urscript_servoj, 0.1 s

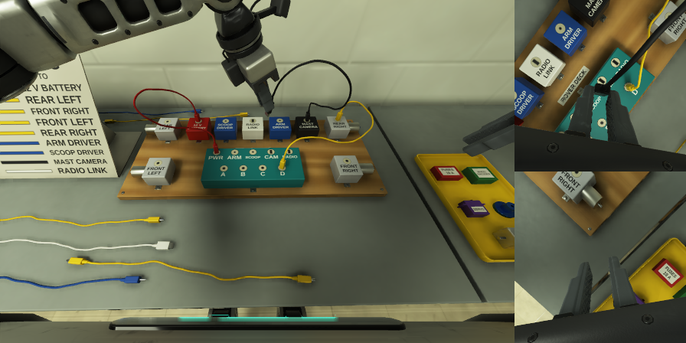R joints 90 93 -78 111 -75 87 143, 363 -395 201, 16 26 -95, 84 -54 0, 21. L joints 94 21 -83 91 92 -78 6, 479 -18 210, 15 -32 -94, -90 -43 0, 16. Torso joints 446. Base. Head 0 53. Camera 114 0 450, 60 0 -80, 0 -100 0
servoj([1.5671, 1.6198, -1.3613, 1.9406, -1.3050, 1.5184, 2.4887]) # right
rq_move(206) # right
servoj([1.6430, 0.3679, -1.4499, 1.5910, 1.6038, -1.3560, 0.1024]) # left
rq_move(218) # left
set_torso([0.446])
set_base([0.000, 0.000, 0.0000])
set_head([0.0003, 0.9292])

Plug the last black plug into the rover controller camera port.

servoj([1.5494, 0.4143, -1.4334, 1.6044, 1.5939, -1.2622, -0.0848]) # left
rq_move(255) # left
set_base([0.000, 0.000, 0.0001])
set_head([0.0003, 0.9281])
